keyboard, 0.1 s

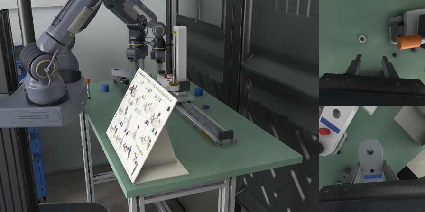R -102 469 1696, -1 100 1, -47 0 -88, 49. L -7 541 1953, 0 100 1, 8 1 -100, 50. Base. Camera 664, -1 34 94, 100 2 0

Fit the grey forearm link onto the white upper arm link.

R> d9 r9 s6 q4 x11 L> d6 f17 w10
